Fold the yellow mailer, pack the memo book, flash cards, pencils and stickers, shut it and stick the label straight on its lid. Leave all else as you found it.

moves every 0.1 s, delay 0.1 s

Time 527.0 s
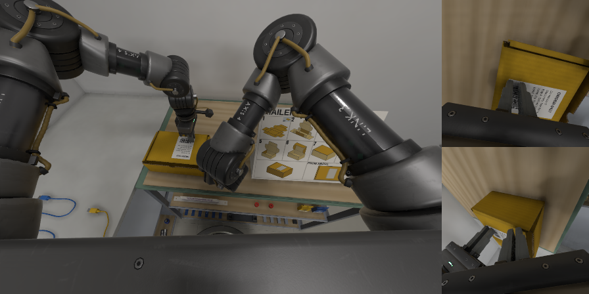C554 R483630323457570557495561421003e531538326 L469633352500600500490500401011e423530327 E499554

hold
hold
R499500501 L499498500
R499499501 L500493501
R497499501 L504492509
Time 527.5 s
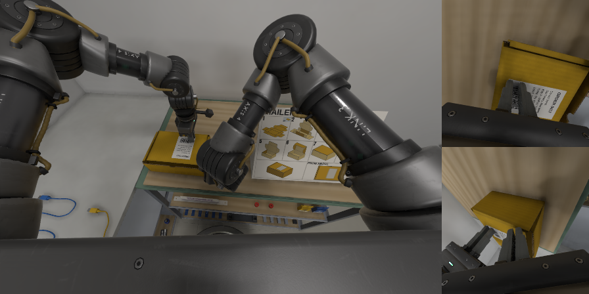C555 R483630323457570557495561421003e531537325 L469632351500600500490500401011e423529326 E499554

R495499500 L510495518
R495500500 L513498523
L513500524
L511500525
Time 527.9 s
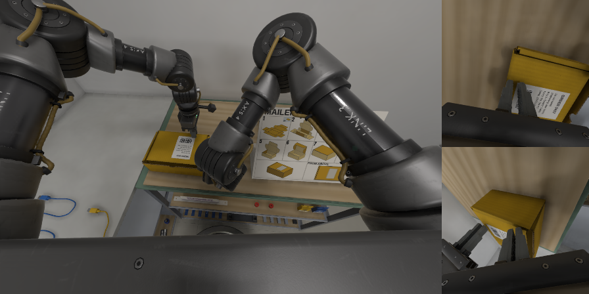C555 R481629323457570557495561421003e530537325 L472630358500600500490500401011e429530327 E499554

L511501524
L507504516
R500501500 L503509507
L500512501
